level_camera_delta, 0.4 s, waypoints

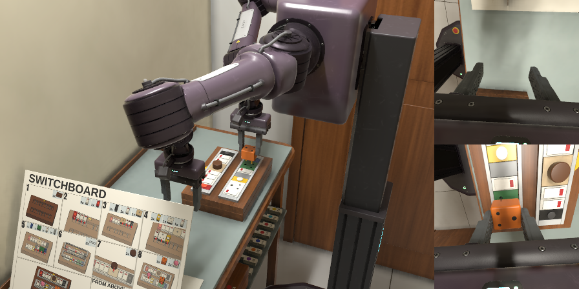R 91 800 1244, 1 100 -1, -92 1 39, 41. L -94 755 938, 0 100 0, -92 0 39, 70. Base. Camera 935, -1 53 85, 100 1 0

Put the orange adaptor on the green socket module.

R498506500500500500490 L500500500500500499500 B499500500
